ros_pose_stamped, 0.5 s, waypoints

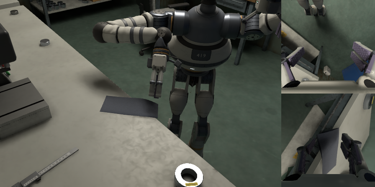R 427 -191 40, 67 -3 -74, 74 -4 67, 72. L 259 181 234, 0 0 -100, 0 100 0, 120. Camera 1208 -150 642, -79 -10 -61, -13 99 1
right_pose: {position: {x: 0.4268, y: -0.1912, z: 0.0398}, orientation: {x: 0.676, y: 0.644, z: 0.248, w: 0.259}}
right_gripper: {position: 0.0725}
left_pose: {position: {x: 0.2589, y: 0.1805, z: 0.2338}, orientation: {x: 0.000, y: 1.000, z: -0.001, w: 0.000}}
left_gripper: {position: 0.1200}

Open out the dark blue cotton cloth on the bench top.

right_pose: {position: {x: 0.4505, y: -0.1905, z: 0.0093}, orientation: {x: 0.677, y: 0.642, z: 0.247, w: 0.261}}
left_pose: {position: {x: 0.2591, y: 0.1803, z: 0.2341}, orientation: {x: 0.000, y: 1.000, z: -0.001, w: 0.000}}
